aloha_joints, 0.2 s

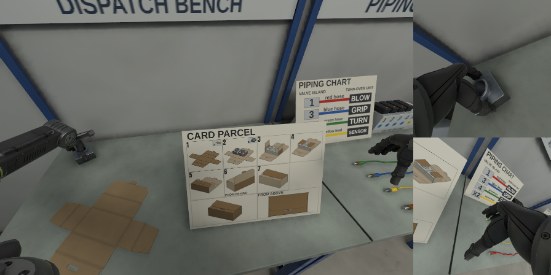R joints 99 74 -85 113 -106 74 -139, 514 -323 222, 0 0 -100, 100 0 0, 81, tips 13 -10 103, 18 89 104, 3 89 105, -11 90 102, -24 88 86. L joints 45 82 -59 70 57 -52 58, 464 679 27, 0 0 -100, -54 -84 0, 62, tips 13 -4 105, 20 -79 105, 5 -79 105, -8 -34 49, -18 -34 44. Torso joints 705. Base. Camera 135 25 535, 73 21 -64, 28 -96 0
[0.791, 1.425, -1.023, 1.218, 0.997, -0.900, 1.019, 0.77, 0.013, -0.004, 0.105, 0.020, -0.079, 0.105, 0.005, -0.079, 0.105, -0.008, -0.034, 0.049, -0.018, -0.034, 0.044, 1.731, 1.295, -1.477, 1.980, -1.847, 1.283, -2.422, 1.00, 0.013, -0.010, 0.103, 0.018, 0.089, 0.104, 0.003, 0.089, 0.105, -0.011, 0.090, 0.102, -0.024, 0.088, 0.086, 0.705, 0.000, 0.000, 0.000]

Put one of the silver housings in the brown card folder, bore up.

[0.808, 1.448, -1.008, 1.248, 1.002, -0.934, 1.011, 0.59, 0.016, -0.050, 0.092, 0.019, -0.054, 0.104, 0.004, -0.054, 0.101, -0.008, -0.035, 0.047, -0.018, -0.035, 0.044, 1.731, 1.300, -1.476, 1.982, -1.846, 1.282, -2.423, 1.00, 0.013, -0.010, 0.103, 0.018, 0.089, 0.104, 0.003, 0.089, 0.105, -0.011, 0.090, 0.102, -0.024, 0.088, 0.086, 0.705, 0.000, 0.000, 0.000]
